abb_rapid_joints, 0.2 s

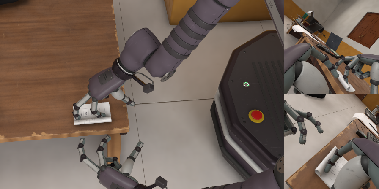R joints -40 82 -29 84 0 -9 21, 673 39 310, 0 1 -100, 97 25 0, 108, tips 16 -37 131, 21 52 140, 5 121 140, -8 24 71, -22 27 64. L joints 49 101 29 58 -125 -61 96, 664 142 315, 0 -100 -9, -97 2 -25, 108, tips 16 37 131, 21 -53 141, 4 -120 140, -8 -24 71, -21 -27 64. Torso joints 152. Camera 730 756 1400, -13 -57 -81, -99 13 6
T_ROB_R: MoveAbsJ [-40.4,82.3,-29.3,84.1,0.4,-8.6,21.1], vmax, fine, tool0;
T_ROB_R: g_MoveTo 108.2;
T_ROB_R: Set_thumb [16.3,-36.9,131.3];
T_ROB_R: Set_index [20.8,51.9,140.3];
T_ROB_R: Set_middle [4.6,120.6,140.4];
T_ROB_R: Set_ring [-8.4,24.2,70.7];
T_ROB_R: Set_little [-21.6,26.6,63.7];
T_ROB_L: MoveAbsJ [48.6,100.8,29.1,57.7,-124.6,-61.2,95.6], vmax, fine, tool0;
T_ROB_L: g_MoveTo 108.5;
T_ROB_L: Set_thumb [15.9,37.1,131.0];
T_ROB_L: Set_index [20.8,-52.7,140.6];
T_ROB_L: Set_middle [3.7,-119.9,140.2];
T_ROB_L: Set_ring [-8.3,-23.9,71.4];
T_ROB_L: Set_little [-20.8,-26.6,63.7];
Set_torso [152.0];

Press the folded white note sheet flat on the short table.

T_ROB_R: MoveAbsJ [-38.7,81.2,-28.6,85.2,-0.8,-8.8,20.3], vmax, fine, tool0;
T_ROB_R: g_MoveTo 108.4;
T_ROB_R: Set_thumb [16.2,-37.6,131.3];
T_ROB_R: Set_index [20.9,52.7,140.9];
T_ROB_R: Set_middle [4.2,120.5,140.9];
T_ROB_R: Set_ring [-8.4,23.6,71.4];
T_ROB_R: Set_little [-21.6,26.7,63.7];
T_ROB_L: MoveAbsJ [48.8,100.4,29.2,58.3,-124.6,-61.0,95.4], vmax, fine, tool0;
T_ROB_L: g_MoveTo 109.2;
T_ROB_L: Set_thumb [16.5,36.7,131.7];
T_ROB_L: Set_index [21.0,-53.3,140.8];
T_ROB_L: Set_middle [4.6,-120.0,140.5];
T_ROB_L: Set_ring [-8.3,-23.5,72.0];
T_ROB_L: Set_little [-20.8,-26.7,63.6];
